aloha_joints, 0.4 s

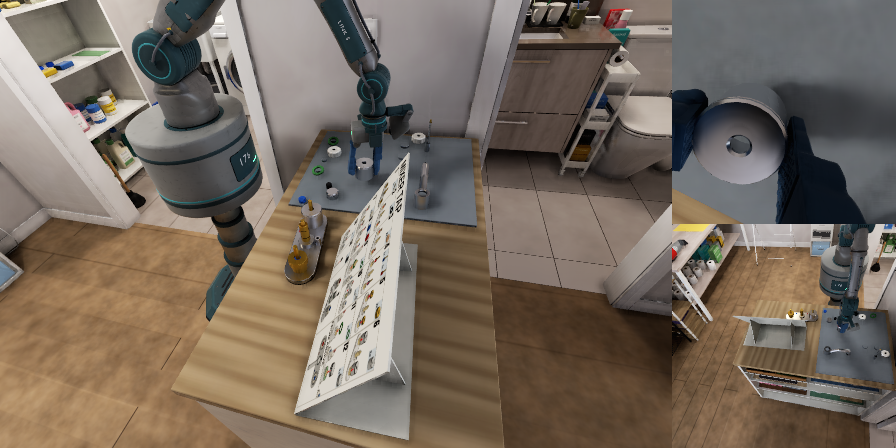R joints -2 48 105 0 27 74, 565 21 58, 0 0 -100, 95 30 0, 55. Torso joints 305. Base. Camera 694 -761 615, -23 68 -70, 97 24 -8
[-0.037, 0.834, 1.839, 0.006, 0.468, 1.298, 0.61, 0.305, 0.000, 0.000, 0.000]

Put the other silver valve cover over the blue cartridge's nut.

[0.012, 0.757, 1.924, 0.010, 0.458, 1.470, 0.50, 0.305, 0.000, 0.000, 0.000]
